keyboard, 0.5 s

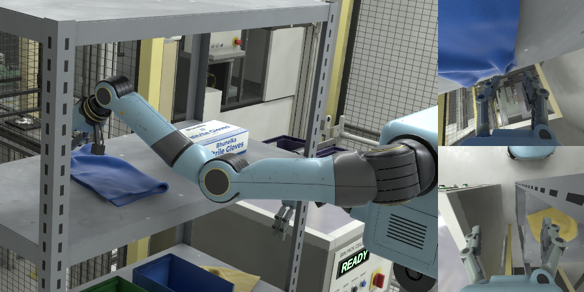R 302 905 2001, 0 100 0, -64 0 -77, 104. L -324 576 1667, -57 71 40, -76 -28 -58, 46. Camera 2004, 3 31 95, 100 -10 0

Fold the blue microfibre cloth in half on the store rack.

L> d3 r7 s3 i1 q1 l1
